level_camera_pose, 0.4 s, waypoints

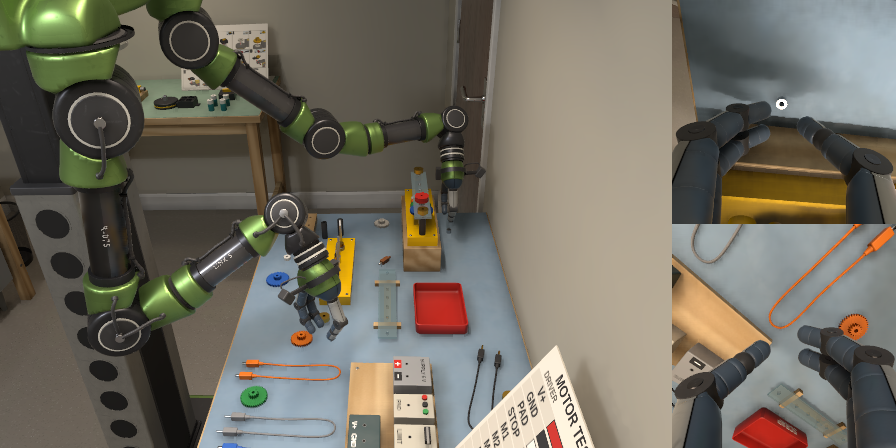R -63 735 850, 0 100 -1, -72 1 70, 24, tips 0 -21 146, 12 20 146, -12 20 146. L 262 787 1352, 0 100 0, -4 0 -100, 23, tips 0 20 145, 12 -20 147, -12 -20 147. Base. Camera 851, -3 51 86, 100 5 0
R484684462500600499428501570024t500500500i500500500m500500500 L565697588500600500496500400023t500500500i500500500m500500500 B500500500

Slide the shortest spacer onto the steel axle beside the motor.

Rm500501500 L566709587500600500496500400023m500499500
